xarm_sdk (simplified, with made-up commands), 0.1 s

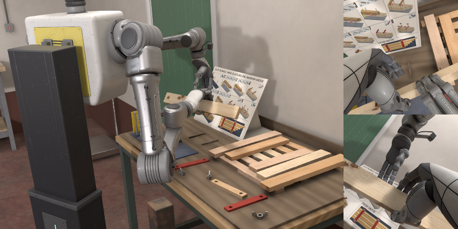R 520 -187 217, 82 -3 -57, 57 -9 82, 44, tips 13 19 134, 25 80 136, 6 80 135, -11 79 131. L 568 -152 262, -58 -1 -82, -81 13 57, 55, tips 13 -15 134, 25 -86 135, 6 -87 135, -11 -87 131. Base. Camera -906 -996 716, 79 54 -31, 54 -84 -8
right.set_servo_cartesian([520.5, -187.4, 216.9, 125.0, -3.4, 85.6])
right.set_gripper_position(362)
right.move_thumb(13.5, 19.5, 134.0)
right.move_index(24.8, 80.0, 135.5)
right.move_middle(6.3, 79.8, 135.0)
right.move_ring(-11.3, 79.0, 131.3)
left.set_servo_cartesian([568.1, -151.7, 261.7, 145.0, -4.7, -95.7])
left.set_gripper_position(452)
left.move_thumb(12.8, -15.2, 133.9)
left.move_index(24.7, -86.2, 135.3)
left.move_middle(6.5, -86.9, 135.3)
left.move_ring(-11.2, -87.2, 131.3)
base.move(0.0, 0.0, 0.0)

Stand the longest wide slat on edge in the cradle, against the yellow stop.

right.set_servo_cartesian([520.2, -186.8, 215.9, 125.0, -3.4, 85.6])
right.set_gripper_position(241)
right.move_thumb(16.2, 53.9, 124.0)
right.move_index(23.2, 60.5, 131.0)
right.move_middle(6.6, 70.4, 132.0)
right.move_ring(-11.3, 73.7, 130.2)
left.set_servo_cartesian([568.1, -151.5, 261.7, 145.0, -4.7, -95.7])
left.set_gripper_position(453)
left.move_thumb(13.2, -15.4, 134.1)
left.move_index(24.7, -86.4, 135.4)
left.move_middle(6.4, -87.0, 135.4)
left.move_ring(-11.3, -87.1, 131.3)
base.move(0.0, -0.1, 0.0)
